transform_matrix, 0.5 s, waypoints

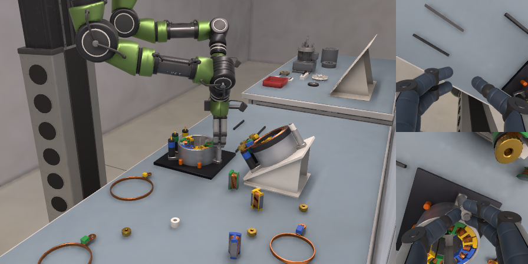R 426 -29 881, 3 -10 -99, 27 -96 10, 1, tips 0 -8 144, 12 10 146, -12 10 146. L 363 259 951, 0 0 -100, 22 -98 0, 26, tips 0 22 146, 12 -21 147, -12 -21 147. Base. Camera 623 -1099 1365, -22 90 -38, 97 24 0
right matrix: 0.962 0.270 0.025 0.426 0.272 -0.957 -0.101 -0.029 -0.003 0.104 -0.995 0.881; gripper: 0.001; thumb: 0.000 -0.008 0.144; index: 0.012 0.010 0.146; middle: -0.012 0.010 0.146
left matrix: 0.976 0.217 -0.001 0.363 0.217 -0.976 -0.004 0.259 -0.002 0.003 -1.000 0.951; gripper: 0.026; thumb: 0.000 0.022 0.146; index: 0.012 -0.021 0.147; middle: -0.012 -0.021 0.147
base: 0.000 0.000 0.000

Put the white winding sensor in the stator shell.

right matrix: 0.963 0.270 0.027 0.426 0.271 -0.957 -0.099 -0.030 -0.001 0.103 -0.995 0.885; gripper: 0.000; thumb: 0.000 0.000 0.139; index: 0.012 0.004 0.142; middle: -0.012 0.003 0.142
left matrix: 0.976 0.217 0.000 0.362 0.217 -0.976 -0.003 0.259 -0.001 0.003 -1.000 0.951
